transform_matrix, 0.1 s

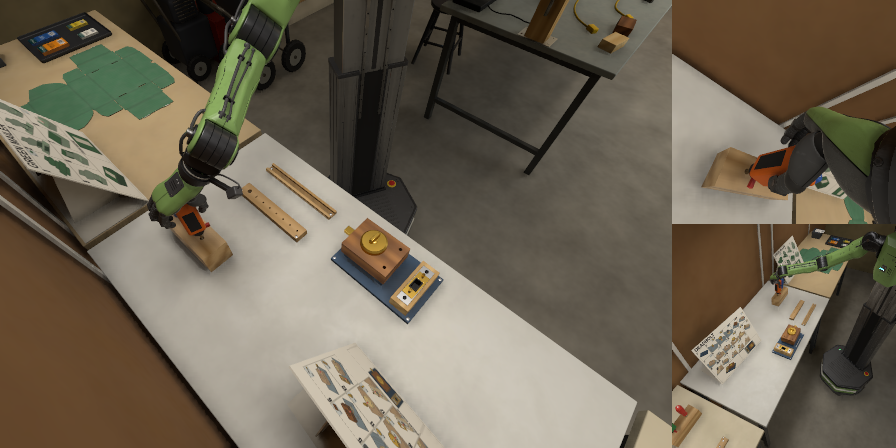R 425 -649 189, -29 -6 -96, 20 -98 0, 53, tips 15 15 124, 21 83 126, 4 83 125, -12 85 122. Base. Camera 928 -480 806, -51 18 -84, 32 95 1
matrix: 0.935 0.204 -0.289 0.425 0.196 -0.979 -0.058 -0.649 -0.295 -0.002 -0.955 0.189; gripper: 0.053; thumb: 0.015 0.015 0.124; index: 0.021 0.083 0.126; middle: 0.004 0.083 0.125; ring: -0.012 0.085 0.122
base: 0.000 0.000 0.000

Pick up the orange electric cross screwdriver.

matrix: 0.933 0.205 -0.297 0.419 0.195 -0.979 -0.064 -0.650 -0.304 0.001 -0.953 0.187; gripper: 0.060; thumb: 0.015 0.009 0.125; index: 0.021 0.084 0.125; middle: 0.004 0.085 0.125; ring: -0.013 0.086 0.122
base: 0.000 0.000 -0.001
